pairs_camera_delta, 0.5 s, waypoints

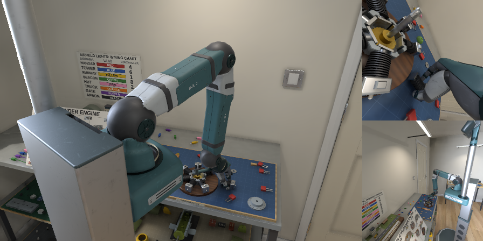R 200 266 1128, 34 88 34, 32 -45 83, 19, tips 15 23 125, 15 70 126, 6 43 71. Base. Camera 794, -1 -89 -47

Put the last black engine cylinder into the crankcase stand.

position x=-1 y=-34 z=-18 rotation rx=+0.9 ry=+2.3 rz=+5.9 grip=+1 thumb thumb_x=+0 thumb_y=+0 thumb_z=+0 index index_x=+0 index_y=+0 index_z=+0 middle middle_x=+0 middle_y=+0 middle_z=+3 | base forward=+0 left=+0 turn_left=+0.0
